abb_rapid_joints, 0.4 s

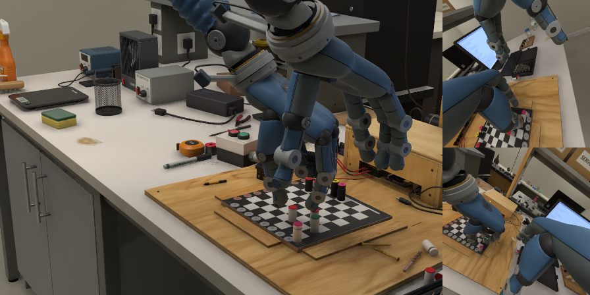R joints 153 3 -1 124 2 8 -5, 639 -283 217, 0 0 -100, 100 0 0, 154, tips 26 -17 196, 37 167 199, 7 168 200, -22 168 194. L joints 118 -4 36 86 -53 -8 10, 696 -142 96, 1 0 -100, -59 81 0, 15, tips 27 -46 199, 29 -104 200, 10 -70 120, -18 -64 106. Torso joints 279. Camera -33 -989 583, 52 78 -34, 83 -55 0
T_ROB_R: MoveAbsJ [152.8,2.7,-1.0,123.5,1.8,8.0,-4.7], vmax, fine, tool0;
T_ROB_R: g_MoveTo 153.6;
T_ROB_R: Set_thumb [26.3,-17.2,196.4];
T_ROB_R: Set_index [37.1,167.0,198.5];
T_ROB_R: Set_middle [7.0,167.8,199.6];
T_ROB_R: Set_ring [-22.1,168.4,193.7];
T_ROB_L: MoveAbsJ [118.5,-4.3,36.0,85.9,-52.6,-8.4,10.0], vmax, fine, tool0;
T_ROB_L: g_MoveTo 15.1;
T_ROB_L: Set_thumb [26.8,-45.9,198.5];
T_ROB_L: Set_index [28.6,-104.0,200.2];
T_ROB_L: Set_middle [10.3,-69.9,119.7];
T_ROB_L: Set_ring [-18.4,-64.5,106.2];
Set_torso [279.3];

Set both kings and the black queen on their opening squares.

T_ROB_R: MoveAbsJ [152.9,2.7,-1.0,123.6,1.8,8.1,-4.7], vmax, fine, tool0;
T_ROB_L: MoveAbsJ [117.2,-3.1,37.5,85.8,-52.8,-9.5,8.3], vmax, fine, tool0;
T_ROB_L: Set_thumb [27.0,-46.0,198.6];
T_ROB_L: Set_index [28.4,-103.9,200.1];
T_ROB_L: Set_middle [10.1,-69.9,119.9];
T_ROB_L: Set_ring [-18.4,-64.7,106.2];
